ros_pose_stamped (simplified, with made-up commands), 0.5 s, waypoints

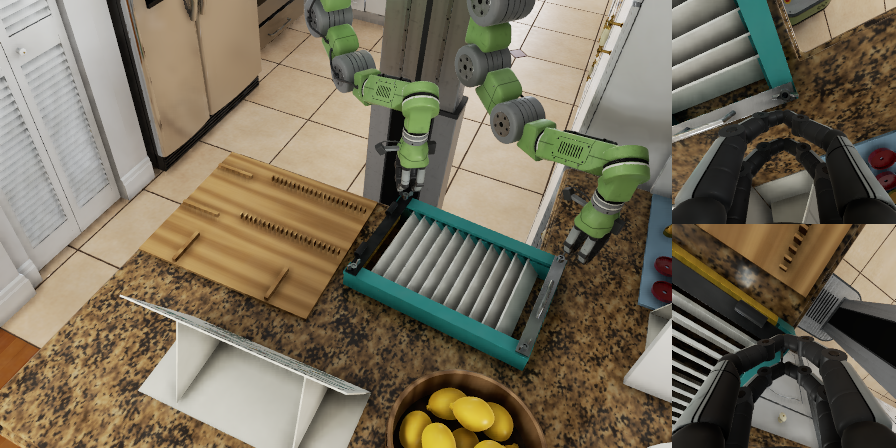R 315 119 97, -1 0 -100, -84 -54 1, 0, tips 18 -4 145, 18 5 146, -18 5 146, -18 -4 146. L 366 546 118, 0 0 -100, -89 45 0, 0, tips 19 3 146, 18 -6 146, -18 -4 146, -18 5 146. Base. Camera 1360 385 1053, -64 -28 -72, -43 90 3
right_pose: {position: {x: 0.3146, y: 0.1189, z: 0.0973}, orientation: {x: 0.877, y: -0.481, z: -0.004, w: 0.001}}
right_gripper: {position: 0.0000}
right_thumb: {thumb_x: 0.0185, thumb_y: -0.0043, thumb_z: 0.1451}
right_index: {index_x: 0.0184, index_y: 0.0045, index_z: 0.1460}
right_middle: {middle_x: -0.0184, middle_y: 0.0047, middle_z: 0.1462}
right_ring: {ring_x: -0.0184, ring_y: -0.0041, ring_z: 0.1457}
left_pose: {position: {x: 0.3663, y: 0.5460, z: 0.1176}, orientation: {x: 0.525, y: -0.851, z: -0.001, w: 0.001}}
left_gripper: {position: 0.0000}
left_thumb: {thumb_x: 0.0188, thumb_y: 0.0030, thumb_z: 0.1459}
left_index: {index_x: 0.0184, index_y: -0.0058, index_z: 0.1456}
left_middle: {middle_x: -0.0184, middle_y: -0.0043, middle_z: 0.1457}
left_ring: {ring_x: -0.0184, ring_y: 0.0046, ring_z: 0.1463}
base: {forward: 0.0000, left: 0.0000, turn_left: 0.000}

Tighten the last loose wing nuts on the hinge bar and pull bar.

right_pose: {position: {x: 0.3140, y: 0.1199, z: 0.0852}, orientation: {x: 0.999, y: -0.039, z: -0.002, w: -0.002}}
right_thumb: {thumb_x: 0.0185, thumb_y: 0.0265, thumb_z: 0.1229}
right_index: {index_x: 0.0184, index_y: -0.0392, index_z: 0.1093}
right_middle: {middle_x: -0.0184, middle_y: -0.0388, middle_z: 0.1085}
right_ring: {ring_x: -0.0184, ring_y: 0.0389, ring_z: 0.1091}
left_pose: {position: {x: 0.3501, y: 0.5207, z: 0.1022}, orientation: {x: 0.549, y: -0.836, z: 0.002, w: -0.003}}
left_gripper: {position: 0.0002}
left_thumb: {thumb_x: 0.0187, thumb_y: -0.0282, thumb_z: 0.1225}
left_index: {index_x: 0.0184, index_y: 0.0372, index_z: 0.1097}
left_middle: {middle_x: -0.0184, middle_y: 0.0385, middle_z: 0.1089}
left_ring: {ring_x: -0.0184, ring_y: -0.0394, ring_z: 0.1084}
base: {forward: -0.0001, left: 0.0005, turn_left: 0.000}
